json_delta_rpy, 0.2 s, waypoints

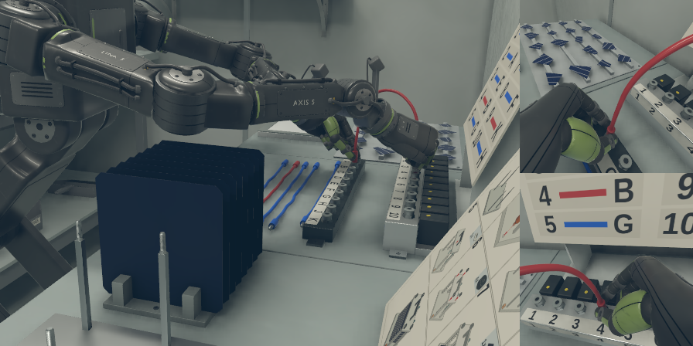R 726 4 82, 12 67 -73, 98 -19 -1, 0, tips 15 37 124, 16 56 126, 7 45 62, -10 43 56, -22 42 51. L 601 103 56, 62 -24 -75, -36 -93 0, 0, tips 14 -37 123, 16 -56 125, 7 -45 62, -10 -43 56, -22 -42 51. Base. Camera 625 -1110 391, -18 94 -31, 98 19 2

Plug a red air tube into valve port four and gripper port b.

{"right": {"position": {"x": 0.4, "y": 0.2, "z": 3.1}, "rotation": {"roll": 0.1, "pitch": -0.1, "yaw": 0.0}, "thumb": {"thumb_x": 6.0, "thumb_y": 34.0, "thumb_z": -17.0}, "index": {"index_x": 7.3, "index_y": -34.0, "index_z": -19.2}, "middle": {"middle_x": 0.0, "middle_y": 0.0, "middle_z": -0.1}, "ring": {"ring_x": -0.1, "ring_y": 0.3, "ring_z": 0.0}, "little": {"little_x": 0.3, "little_y": 0.0, "little_z": -0.1}}, "left": {"position": {"x": -0.2, "y": -0.5, "z": 1.8}, "rotation": {"roll": -0.1, "pitch": -0.1, "yaw": -0.1}, "thumb": {"thumb_x": 5.5, "thumb_y": -32.2, "thumb_z": -16.1}, "index": {"index_x": 7.0, "index_y": 34.0, "index_z": -19.0}, "middle": {"middle_x": 0.0, "middle_y": 0.0, "middle_z": -0.1}, "ring": {"ring_x": -0.1, "ring_y": -0.2, "ring_z": -0.2}, "little": {"little_x": -0.2, "little_y": 0.1, "little_z": 0.4}}, "base": {"forward": -0.1, "left": 0.2, "turn_left": 0.0}}
